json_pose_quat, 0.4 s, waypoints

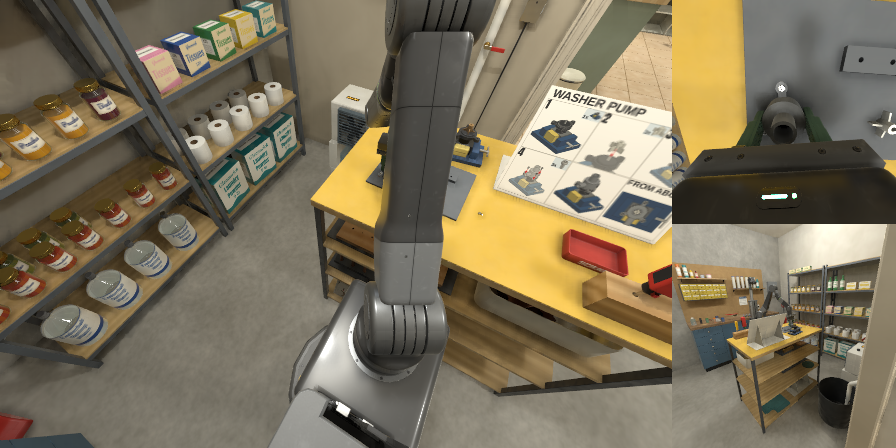R 543 178 935, 15 1 -99, 9 -100 0, 54. Base. Head 29 54. Camera -105 36 1518, 51 28 -81, 48 -88 0
{"arm": {"position": [0.543, 0.178, 0.935], "rotation": [0.004, -0.996, -0.045, -0.075], "gripper": 0.054}, "base": [0.000, 0.000, 0.000], "head": [0.500, 0.950]}

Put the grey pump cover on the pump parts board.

{"arm": {"position": [0.543, 0.178, 0.934], "rotation": [0.004, -0.996, -0.045, -0.074], "gripper": 0.075}, "head": [0.498, 0.948]}
